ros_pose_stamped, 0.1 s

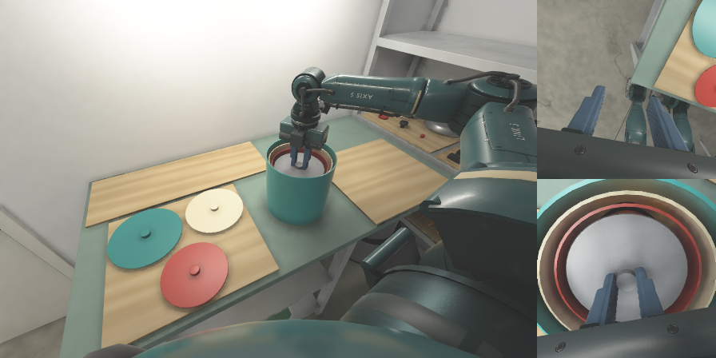R 438 -391 157, 0 0 -100, -90 -44 0, 22. L 420 274 282, 0 0 -100, 0 -100 0, 50. Base. Head -35 42. Camera 98 -48 526, 61 -43 -67, -57 -82 0
right_pose: {position: {x: 0.4383, y: -0.3910, z: 0.1570}, orientation: {x: 0.848, y: -0.530, z: 0.002, w: 0.000}}
right_gripper: {position: 0.0223}
left_pose: {position: {x: 0.4204, y: 0.2739, z: 0.2819}, orientation: {x: 1.000, y: -0.001, z: -0.001, w: 0.001}}
left_gripper: {position: 0.0505}
base: {forward: 0.0000, left: 0.0000, turn_left: 0.000}
head: {pan: -0.610, tilt: 0.733}

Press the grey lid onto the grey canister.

right_pose: {position: {x: 0.4384, y: -0.3908, z: 0.1570}, orientation: {x: 0.848, y: -0.530, z: 0.002, w: 0.001}}
right_gripper: {position: 0.0373}
left_pose: {position: {x: 0.4205, y: 0.2739, z: 0.2818}, orientation: {x: 1.000, y: -0.001, z: -0.001, w: 0.001}}
base: {forward: 0.0000, left: 0.0001, turn_left: 0.000}
